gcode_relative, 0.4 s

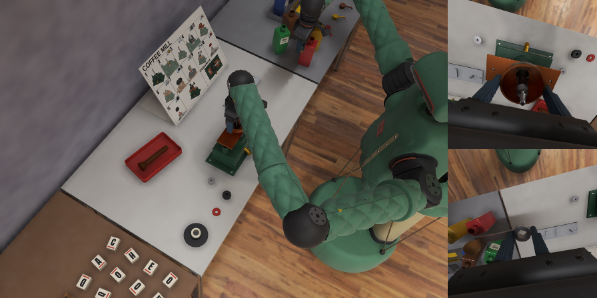R 509 -303 242, 0 0 -100, 38 93 0, 34. L 717 68 196, 0 0 -100, 37 93 0, 85. Camera 691 897 1384, 4 -51 -86, -99 -15 4

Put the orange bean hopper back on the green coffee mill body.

T1 G91 G1 X0.0 Y0.0 Z0.0 A0.0 B0.0 C0.0 S0.4
T2 G91 G1 X-0.1 Y0.7 Z-5.4 A0.0 B0.0 C0.0 S74.3
